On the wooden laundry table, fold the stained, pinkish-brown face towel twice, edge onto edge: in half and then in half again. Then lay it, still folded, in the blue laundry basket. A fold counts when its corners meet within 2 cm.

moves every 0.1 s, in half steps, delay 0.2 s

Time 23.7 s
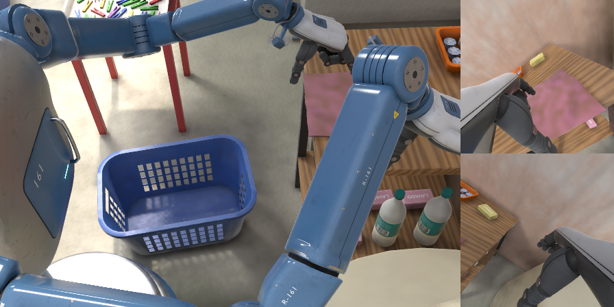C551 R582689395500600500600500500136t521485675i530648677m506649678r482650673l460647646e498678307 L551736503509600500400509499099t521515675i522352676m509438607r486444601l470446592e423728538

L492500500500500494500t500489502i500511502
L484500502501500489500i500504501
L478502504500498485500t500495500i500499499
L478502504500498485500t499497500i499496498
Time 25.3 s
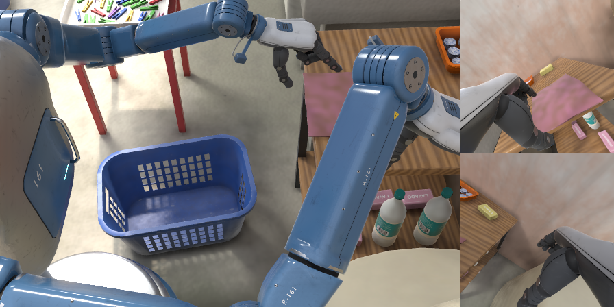C551 R582689395500600500600500500136t521485675i530648677m506649678r482650673l460647646e498678307 L541737505538592500408538499074t522495677i522360679m509438605r486443594l470445585e394737538

L485510500500500485500t499497500
L486510502500500485500t499497500
L486512502501500487500
L485514500501498487500t500498500
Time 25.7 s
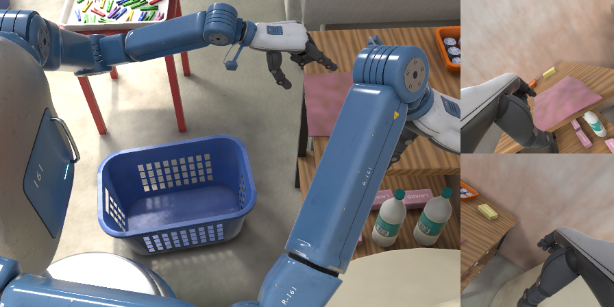C551 R582689395500600500600500500136t521485675i530648677m506649678r482650673l460647646e498678307 L539738506547588500412547499071t522491677i522360679m509438605r486443594l470445585e385742534

L489516499501500487500t500498500
L489516499500500485500t500498500
L492516500500500485500t500498500
L491518498500500485500t500498500
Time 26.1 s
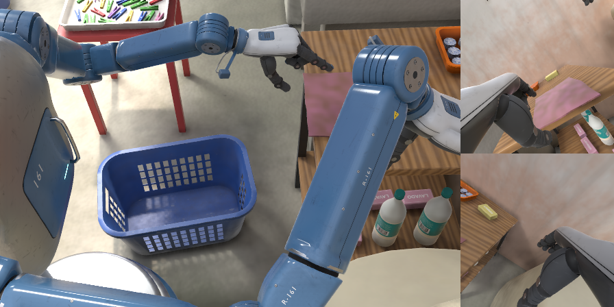C551 R582689395500600500600500500136t521485675i530648677m506649678r482650673l460647646e498678307 L537741506555584500416555499069t521489677i522360679m509438605r486443594l470445585e378746529

L493518498500500485500t500498500
L493520498501498487500t500498500
L493518498501498487500t500498500
L493518498501500487500
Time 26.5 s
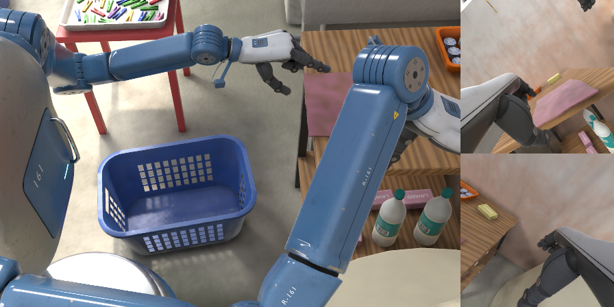C551 R582689395500600500600500500136t521485675i530648677m506649678r482650673l460647646e498678307 L536744506563578500422563499067t521487677i522360679m509438605r486443594l470445585e371750524

L493520498501500487500t500498500
L496524499500500492500
L498530499
L501530498t500498500
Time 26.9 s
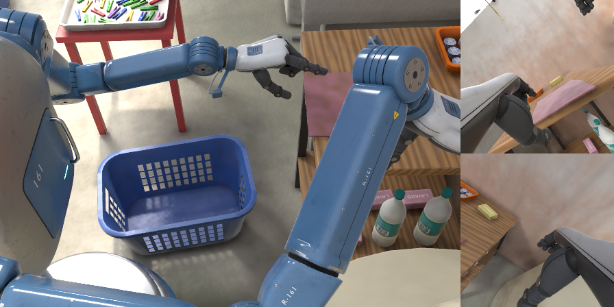C551 R582689395500600500600500500136t521485675i530648677m506649678r482650673l460647646e498678307 L536747506569572501428569499065t521485677i522360679m509438605r486443594l470445585e366753518

L510524497
L516516498
L512506499t500498500
L504500499
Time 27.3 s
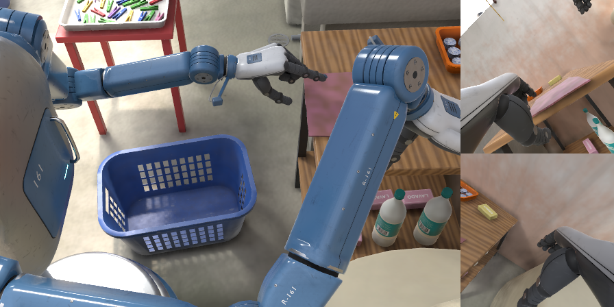C551 R582689395500600500600500500136t521485675i530648677m506649678r482650673l460647646e498678307 L537753506570571500429570499063t521483677i522360679m509438605r486443594l470445585e365755515

hold
L498496499t500499500
Lt500499500
L498498499
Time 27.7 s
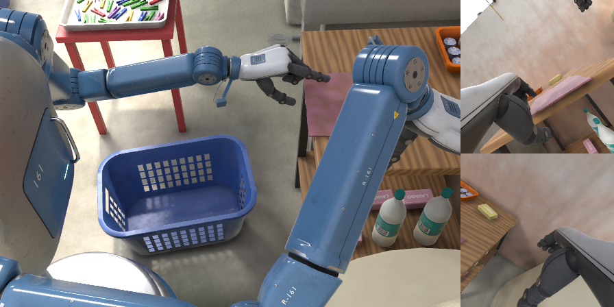C551 R582689395500600500600500500136t521485675i530648677m506649678r482650673l460647646e498678307 L538754506570571500429570499061t522482677i522360679m509438605r486443594l470445585e367755515

Lt500499500
L498498499
Lt500499500
L499496498t500501500i500499500
Lt500493499i500508502m500500497r500499498l500499498
Lt500501499i500500499m500500501r500499500l500499500
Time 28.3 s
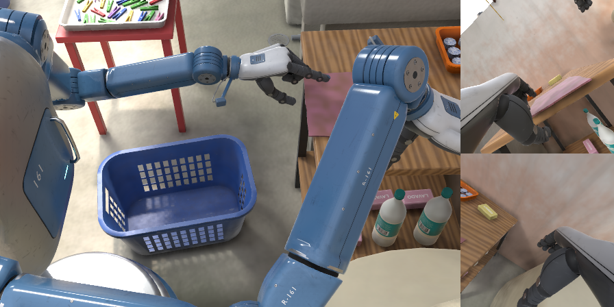C551 R582689395500600500600500500136t521485675i530648677m506649678r482650673l460647646e498678307 L538753506570571500429570499060t522481677i522360679m509438605r486443594l470445585e367755515

L498498499t500499500i500501499m500500501r500500501l500500501
L498496499t499499500i499497498r500500501
Lt500498501
Li500494497
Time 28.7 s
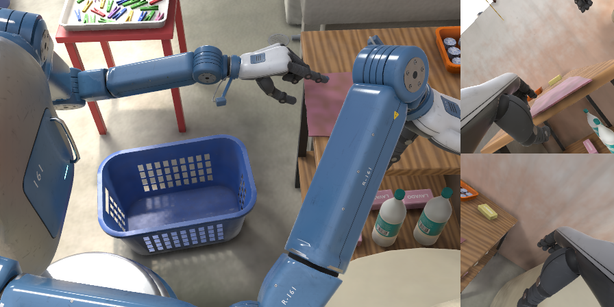C551 R582689395500600500600500500136t521485675i530648677m506649678r482650673l460647646e498678307 L538753506570571500429570499056t522479676i522367680m509438606r486443594l470444585e367755515

Lt500499500
Li500492498
Lt500498499
L498498499t500498500
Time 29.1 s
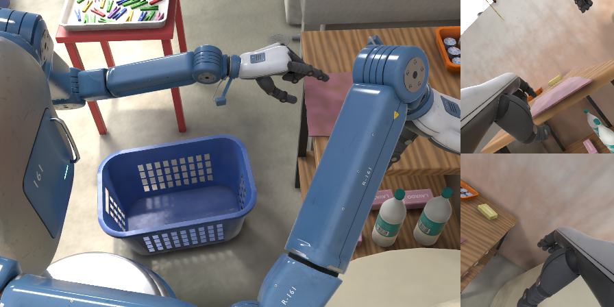C551 R582689395500600500600500500136t521485675i530648677m506649678r482650673l460647646e498678307 L538752506570571500429570499055t521477677i522363678m509438606r486443594l470445585e367755516

L498496499
L498494499
L498494499
hold
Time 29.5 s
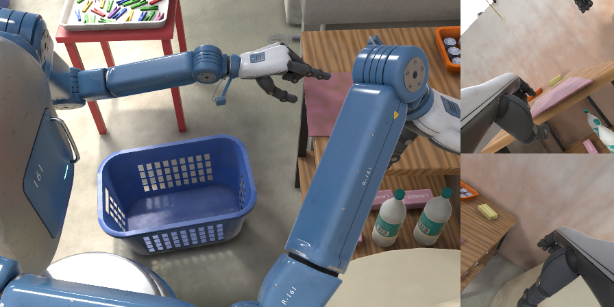C551 R582689395500600500600500500136t521485675i530648677m506649678r482650673l460647646e498678307 L538752506570571500429570499056t522475677i521357678m509438606r486443594l470445585e367755516

L498498499
L498498499
hold
L498498501t500501500i500503501l501500500
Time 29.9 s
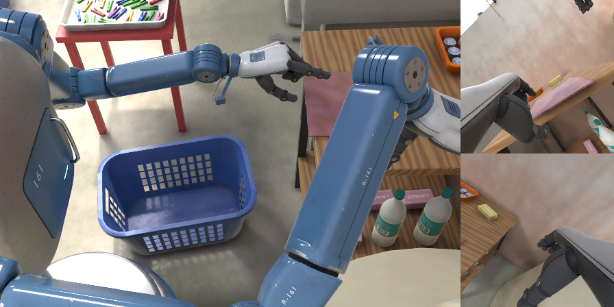C551 R582689395500600500600500500136t521485675i530648677m506649678r482650673l460647646e498678307 L538751506570571500429570499056t522475677i521357678m509438606r486443594l470445585e367755516

L500498500t500491498i500513503m500500496r500500497l501499497
L499496498t500503500i500501500m500500499r500501500l501500500
Lt500501500i500500499m500500501r500500501
L498498499t500502501i500496498
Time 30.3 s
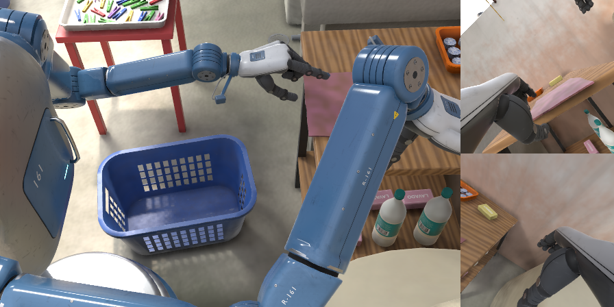C551 R582689395500600500600500500136t521485675i530648677m506649678r482650673l460647646e498678307 L538751506570571500429570499048t522471676i521365680m509438604r486443592l470444583e367755516

Lt500500501i500501499m500500501
Lt500499500i500503499
Lt500499500i500504500
Li500505500
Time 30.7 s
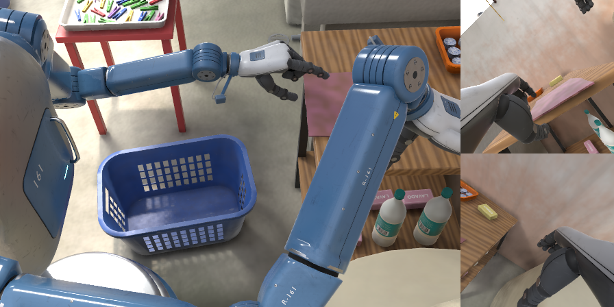C551 R582689395500600500600500500136t521485675i530648677m506649678r482650673l460647646e498678307 L538750506570571500429570499052t522474677i521363678m509438606r486443594l470445585e367755516

Li500506500
hold
Lt500499500i500505500
Li500505500
Lt500504500i500506500
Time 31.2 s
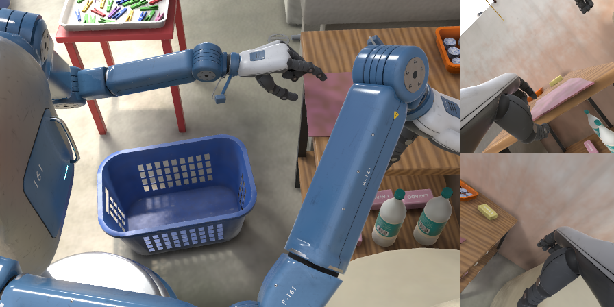C551 R582689395500600500600500500136t521485675i530648677m506649678r482650673l460647646e498678307 L538750506570571500429570499047t522473677i521371678m509438606r486443594l470445585e367755516

Li500505500
Li500505500
Lt500502500i500505500
Li500505500
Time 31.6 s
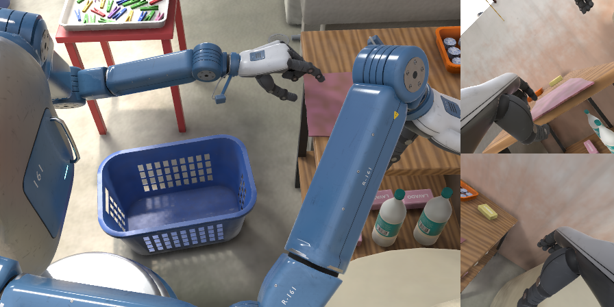C551 R582689395500600500600500500136t521485675i530648677m506649678r482650673l460647646e498678307 L538750506570571500429570499047t521476677i521378678m509438606r486443594l470445585e367755516

Lt500501500i500505500
Lt500501500i500505500
Li500505500
Lt500501500i500505500
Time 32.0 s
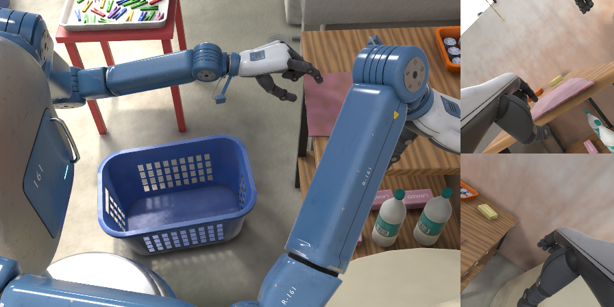C551 R582689395500600500600500500136t521485675i530648677m506649678r482650673l460647646e498678307 L538751506570571500429570499045t521477677i521384678m509438606r486443594l470445585e367755516

Li500505500
Li500505500
Li500505500
Li500505500
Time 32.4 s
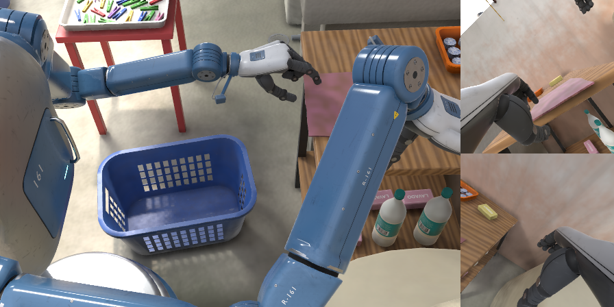C551 R582689395500600500600500500136t521485675i530648677m506649678r482650673l460647646e498678307 L538751506570571500429570499043t522478677i521391678m509438606r486443594l470445585e367755516

Li500505500
Li500505500
Li500505500
Li500505500
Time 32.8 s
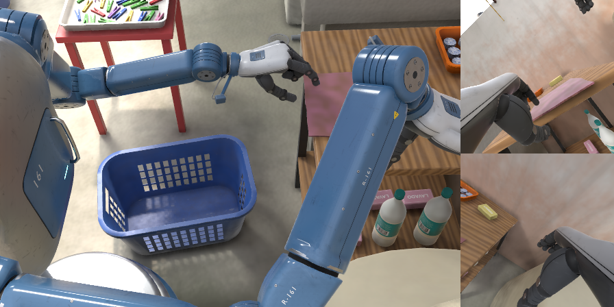C551 R582689395500600500600500500136t521485675i530648677m506649678r482650673l460647646e498678307 L538750506570571500429570499040t522478677i522396678m509438605r486443594l470445585e367755516

Li500505500
Li500505500
Li499505500
Li499505500
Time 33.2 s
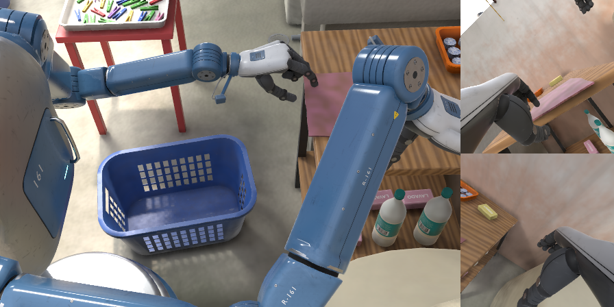C551 R582689395500600500600500500136t521485675i530648677m506649678r482650673l460647646e498678307 L538751506570571500429570499037t521478677i522402678m509438605r486443594l470445585e367755516

Li500505500
Li500506500
Li500506500
Li500506500
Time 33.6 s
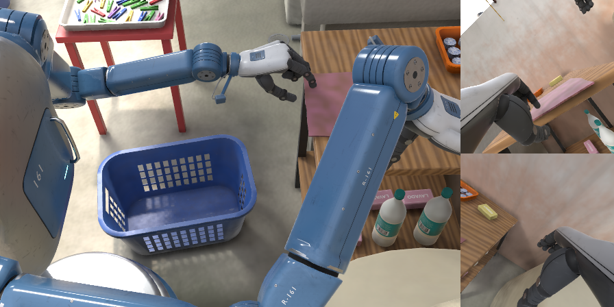C551 R582689395500600500600500500136t521485675i530648677m506649678r482650673l460647646e498678307 L538750506570571500429570499034t521478677i522408678m509438605r486443594l470445585e367755516

Li501506500
Li501506500
Li501506500
Li501506500
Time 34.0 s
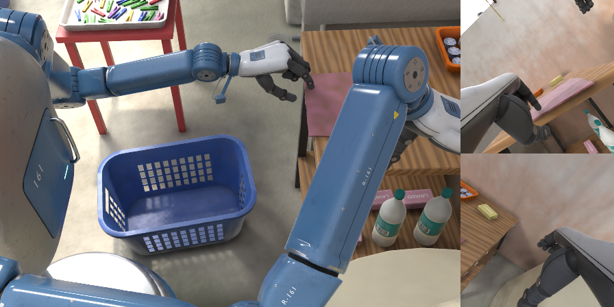C551 R582689395500600500600500500136t521485675i530648677m506649678r482650673l460647646e498678307 L538750506570571500429570499030t521478677i522415679m509438605r486443594l470445585e367755516

Li501506500
Li501506500
Lt500489499i500507498m500500499r500500499l500500499
Lt501477497i502516494m500500496r500500496l500500497
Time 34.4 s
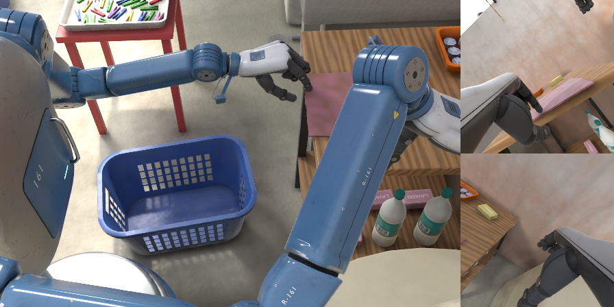C551 R582689395500600500600500500136t521485675i530648677m506649678r482650673l460647646e498678307 L538750506570571500429570499027t521478677i524422679m509438605r486443594l470445585e367755516

Lt500494500i500503500m500500501r500500499l499500500
Lt500499500i500499501m500500502r500500501l500500501
Lt499501501
Lt500494500i500500501
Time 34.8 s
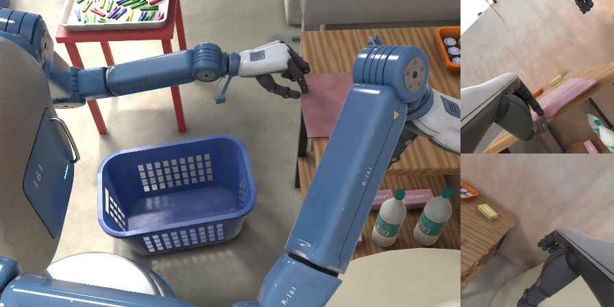C551 R582689395500600500600500500136t521485675i530648677m506649678r482650673l460647646e498678307 L538750506570571500429570499008t522465676i524432676m509438604r486443592l469445584e367755516

Lt500492500i500501500
Lt500492501
Lt500493501
Lt500494500
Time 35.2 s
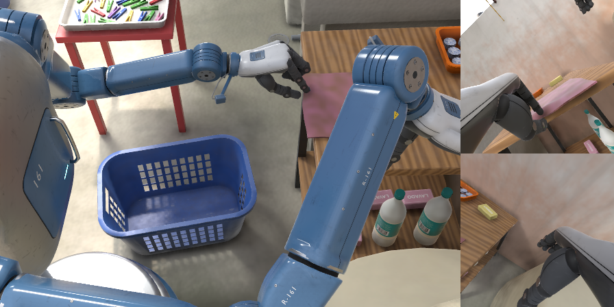C551 R582689395500600500600500500136t521485675i530648677m506649678r482650673l460647646e498678307 L538750506570571500429570499005t522460676i524430678m509438606r486443594l470445585e367755516

Lt500492500
Lt500492500
Lt500493500
Lt500492499
